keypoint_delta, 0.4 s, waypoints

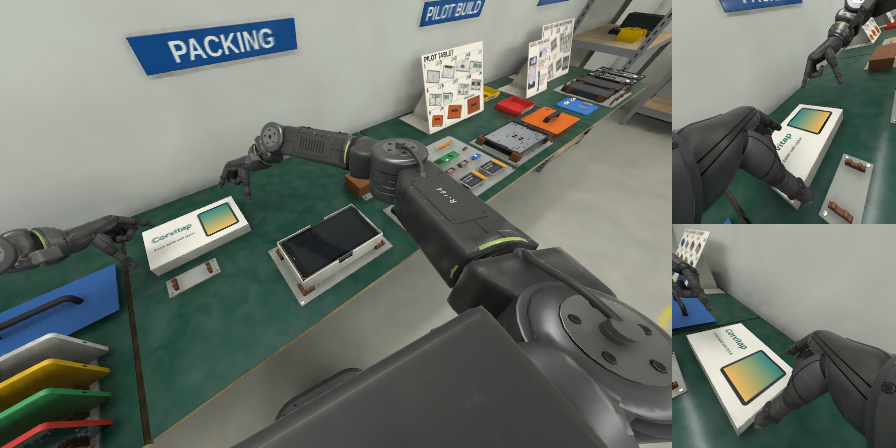R -277 418 457, -32 86 -39, -88 -11 46, 60, tips 13 -10 103, 13 87 104, 5 37 62, -9 34 55, -18 33 50. L -425 407 281, 40 90 16, 3 16 -99, 60, tips 13 10 103, 13 -89 104, 5 -36 63, -8 -34 55, -18 -33 50. Base. Camera 526, 0 77 64, 100 0 0

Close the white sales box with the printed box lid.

R526539519437474483480487523t500500500i500502500m500500500r500500500l499500500 L416541500564463557491483529t500500500i500500500m500500499r500500500l500500500 B500500500
